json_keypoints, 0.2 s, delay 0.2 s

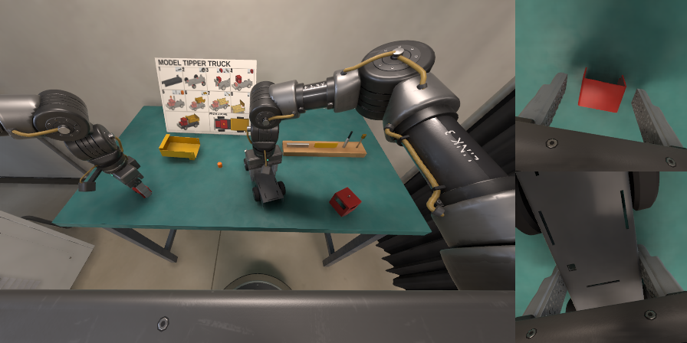R 504 -19 28, 0 0 -100, -27 96 0, 70. L 439 402 38, 0 -1 -100, 50 86 -1, 72. Base. Head 0 52. Camera 125 0 532, 62 0 -79, 0 -100 0
{"right": {"points": [504.5, -18.2, 147.9, 516.4, -62.0, 28.0, 492.3, 24.5, 27.7]}, "left": {"points": [438.9, 403.1, 158.5, 462.3, 442.0, 38.2, 415.8, 362.4, 38.7]}, "base": [0.0, 0.0, 0.000], "head": [0.002, 0.906]}

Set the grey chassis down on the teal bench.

{"right": {"points": [504.7, -17.6, 146.7, 515.2, -56.9, 27.0, 493.8, 19.9, 26.4]}, "left": {"points": [438.9, 403.4, 153.1, 462.4, 442.2, 32.8, 415.9, 362.7, 33.4]}}
